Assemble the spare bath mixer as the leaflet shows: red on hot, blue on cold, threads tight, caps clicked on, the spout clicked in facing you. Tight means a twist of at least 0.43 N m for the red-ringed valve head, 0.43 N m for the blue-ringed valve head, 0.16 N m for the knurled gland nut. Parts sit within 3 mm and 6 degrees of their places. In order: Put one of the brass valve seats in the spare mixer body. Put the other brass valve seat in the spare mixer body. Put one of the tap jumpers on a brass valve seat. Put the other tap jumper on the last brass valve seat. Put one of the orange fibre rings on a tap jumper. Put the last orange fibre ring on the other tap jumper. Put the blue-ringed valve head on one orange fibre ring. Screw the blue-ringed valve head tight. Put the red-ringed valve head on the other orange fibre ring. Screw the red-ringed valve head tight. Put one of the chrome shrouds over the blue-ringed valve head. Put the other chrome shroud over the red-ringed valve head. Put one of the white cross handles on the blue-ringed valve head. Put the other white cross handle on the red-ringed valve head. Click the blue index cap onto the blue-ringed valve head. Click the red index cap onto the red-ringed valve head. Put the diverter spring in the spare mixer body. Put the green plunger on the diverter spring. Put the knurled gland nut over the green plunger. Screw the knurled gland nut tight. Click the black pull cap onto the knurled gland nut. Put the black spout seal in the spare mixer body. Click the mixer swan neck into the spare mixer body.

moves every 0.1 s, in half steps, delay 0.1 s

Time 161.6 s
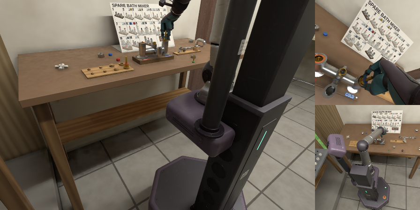C532 R514547509500600501452499588003t509533624i522558626m507545570r490541562l479541556e554468405

Rt510512496i497488495
Ri499487496
Rt504500500i498500500
Rt502498500i498503500
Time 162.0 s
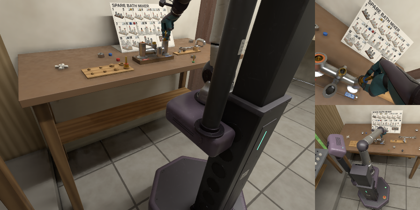C532 R514547509500600500452500588006t515531624i516560626m507545570r490541562l479541556e554468405

Rt502496499i499504499
Rt499497499i501503499
Rt493499500i506501500
Rt488503500i511498500
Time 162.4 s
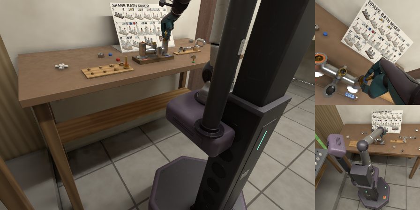C532 R514547509500600500452500588012t515527624i516563625m507545570r490541562l479541556e554468405

Rt487506500i512494500
Rt492507500i507493500
Rt500509500i500491499
Rt508512499i495488497
